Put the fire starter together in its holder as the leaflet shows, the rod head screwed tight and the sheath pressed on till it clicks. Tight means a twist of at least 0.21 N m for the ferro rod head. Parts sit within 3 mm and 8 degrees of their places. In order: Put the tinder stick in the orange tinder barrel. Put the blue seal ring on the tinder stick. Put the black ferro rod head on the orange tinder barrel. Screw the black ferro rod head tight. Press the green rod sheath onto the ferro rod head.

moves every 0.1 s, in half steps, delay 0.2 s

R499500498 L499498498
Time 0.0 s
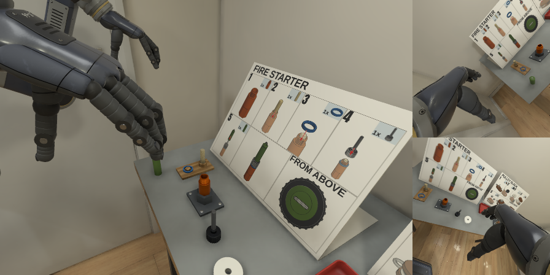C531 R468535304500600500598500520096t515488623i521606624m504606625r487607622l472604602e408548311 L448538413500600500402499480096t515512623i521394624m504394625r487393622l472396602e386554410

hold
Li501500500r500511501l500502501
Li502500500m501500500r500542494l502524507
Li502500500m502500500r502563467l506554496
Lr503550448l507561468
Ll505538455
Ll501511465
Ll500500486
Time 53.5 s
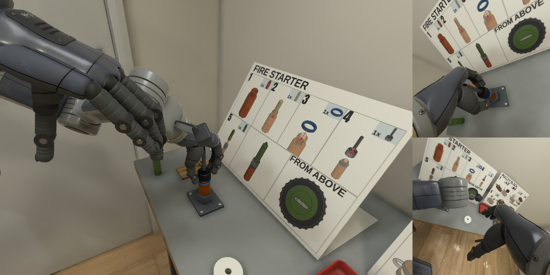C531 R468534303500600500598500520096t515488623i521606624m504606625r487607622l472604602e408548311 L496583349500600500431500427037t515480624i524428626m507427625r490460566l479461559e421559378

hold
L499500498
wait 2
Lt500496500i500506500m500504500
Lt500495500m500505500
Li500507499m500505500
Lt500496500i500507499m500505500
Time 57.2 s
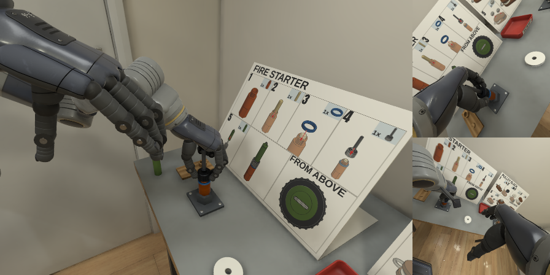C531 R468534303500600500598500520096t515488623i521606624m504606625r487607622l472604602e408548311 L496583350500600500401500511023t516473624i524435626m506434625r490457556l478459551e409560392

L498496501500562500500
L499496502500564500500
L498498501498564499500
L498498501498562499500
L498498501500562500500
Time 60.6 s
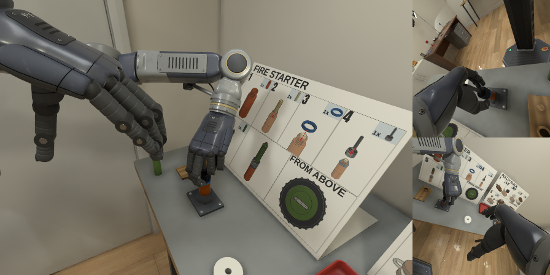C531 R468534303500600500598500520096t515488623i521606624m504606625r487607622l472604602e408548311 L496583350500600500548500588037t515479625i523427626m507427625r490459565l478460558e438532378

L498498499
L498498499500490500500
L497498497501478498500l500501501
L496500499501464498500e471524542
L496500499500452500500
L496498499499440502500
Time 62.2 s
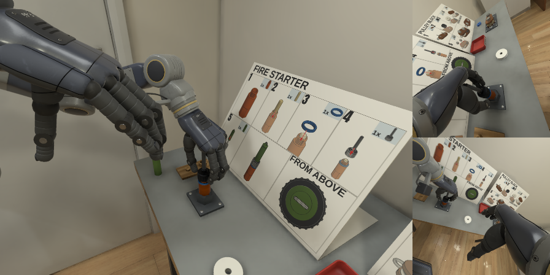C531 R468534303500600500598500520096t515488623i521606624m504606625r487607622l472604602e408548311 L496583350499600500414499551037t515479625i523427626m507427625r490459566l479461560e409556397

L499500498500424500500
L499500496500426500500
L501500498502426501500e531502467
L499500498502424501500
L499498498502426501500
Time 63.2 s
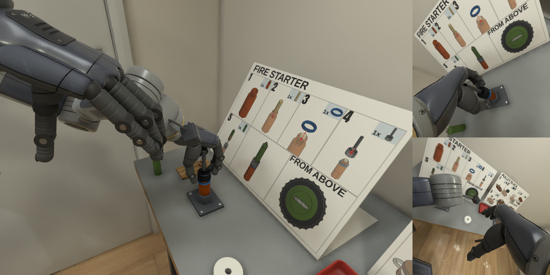C531 R468534303500600500598500520096t515488623i521606624m504606625r487607622l472604602e408548311 L496583350500600499426500432037t515479625i523427626m507427625r490459566l479461560e421558381

hold
L498500499500500500500
hold
hold
L499498498
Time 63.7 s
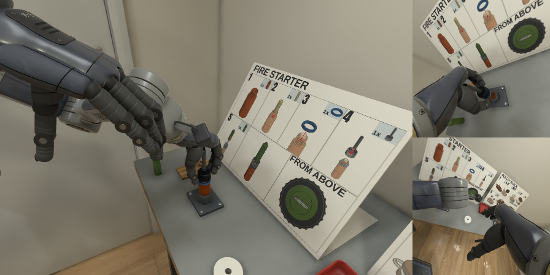C531 R468534303500600500598500520096t515488623i521606624m504606625r487607622l472604602e408548311 L496583350500600500431500428037t515479625i523427626m507427625r490459566l479461560e422558379

Lt500495500i500506500m500505500
hold
Lt500495500i500507500m500505500
Lt500495500i500502500m500505500
Lt500496500m500501500
Lt500499499i500504499m500501499
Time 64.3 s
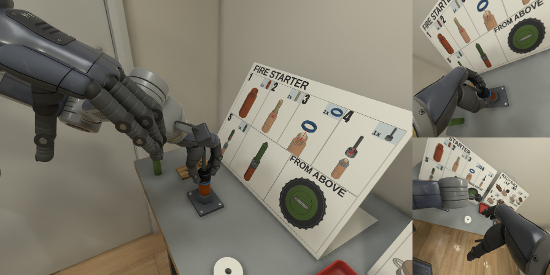C531 R468534303500600500598500520096t515488623i521606624m504606625r487607622l472604602e408548311 L496583350500600500431500428027t515474625i524432626m507432626r490459566l479461560e422558379

Lt500493498i500507498m499504498r500500499l500500499
Lt501487496i499510497m499508497r500500497l500500497
Lt501486496l501500497
Lr500500497
Lm500507498r500500497l501499497
Lt501486497i498509498
Lr500500497l500500498
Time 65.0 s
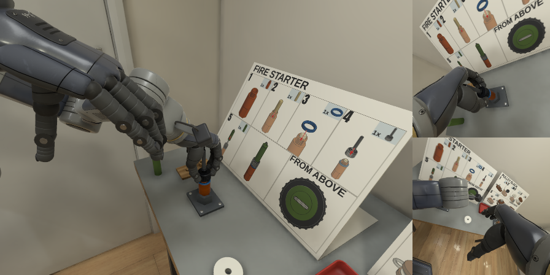C531 R468534303500600500598500520096t515488623i521606624m504606625r487607622l472604602e408548311 L496583349500600500431500428023t515472624i524434625m506433625r490460562l479461556e422558379

Lt502486496m500508497r500499497l500500498
Lt502485496i499510497l500500498
L498498499500504500500r500499498l500499498
L498498499500512500500r499499498
L498498499500524500500t501484495l500499499
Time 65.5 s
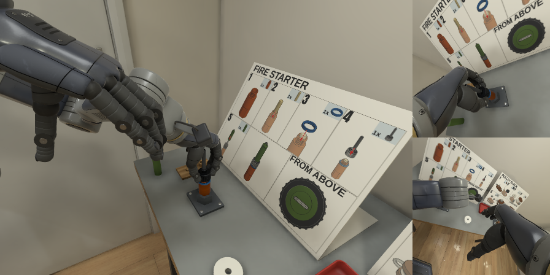C531 R468534303500600500598500520096t515488623i521606624m504606625r487607622l472604602e408548311 L496583349500600500430500428023t515472624i524434626m506433625r490459558l479460553e421558379

L498498499500534500500
L498498499500544500500r500499499l500499499
L498498499500554500500e468502537
L498498499500560500500
L498498499500562500500
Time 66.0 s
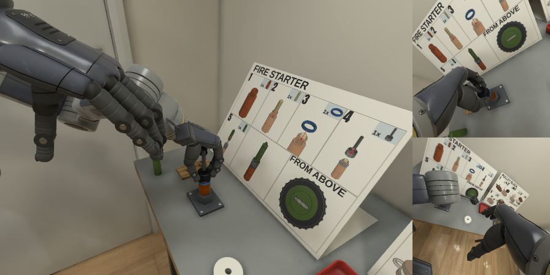C531 R468534303500600500598500520096t515488623i521606624m504606625r487607622l472604602e408548311 L496583350499600500412499453023t516472624i524434625m506434625r490458556l478459551e415559386

L498498499499562498500e471496535
L498498499499562498500
L498498499500562500500
L498498499500562500500
L498498499500562500500
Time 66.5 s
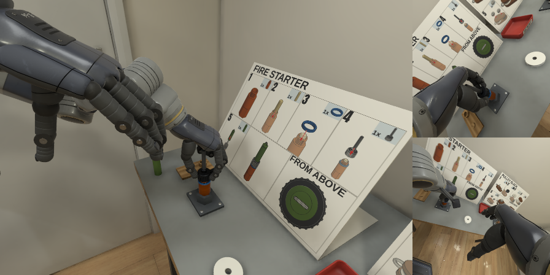C531 R468534303500600500598500520096t515488623i521606624m504606625r487607622l472604602e408548311 L496583350500600500401500511023t516472624i524434625m506434625r490457556l478458551e408558395

L498498499500564500500
L498498499500564500500
L498498499500562500500
L498498499500562500500
L499498498499562502500
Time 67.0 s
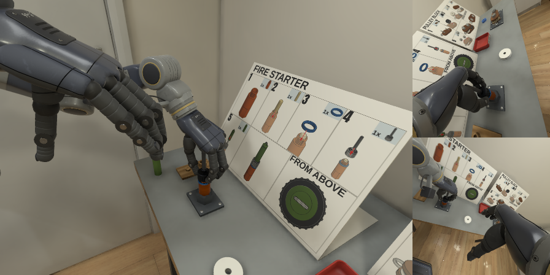C531 R468534303500600500598500520096t515488623i521606624m504606625r487607622l472604602e408548311 L496583350500600501424500565023t516472624i524434625m506434625r490457556l478458551e410553398

L499498498499562502500e543466490
L498498499500564500500
L498498499500564500500
L499498498500562500500
L499498498501562498500
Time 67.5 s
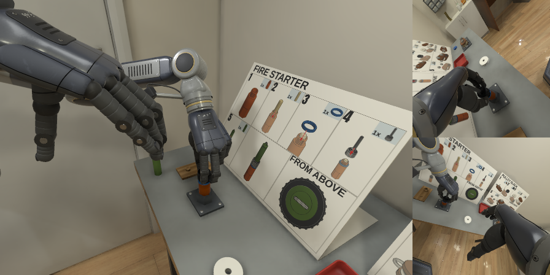C531 R468534303500600500598500520096t515488623i521606624m504606625r487607622l472604602e408548311 L496583350500600500474500597023t516472624i524434625m506434625r490457556l478458551e421545394

L499498498501562498500
L499498498502558501500
L499498498502550501500
L498498499500538500500
L498498499500528500500t499484495i498510497
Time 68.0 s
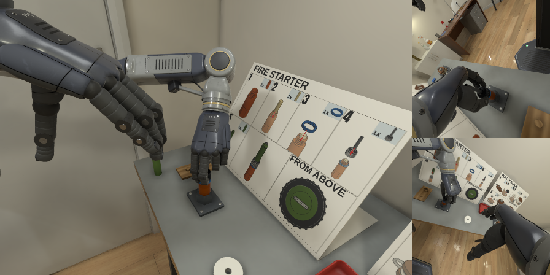C531 R468534303500600500598500520096t515488623i521606624m504606625r487607622l472604602e408548311 L496583350500600500531500595023t516472624i524434625m506434625r490457556l478458551e434535383

L498498499501518498500
hold
hold
L499498498502500501500t500488497i499508498m500505498
Lt500496499i500503499m500502499
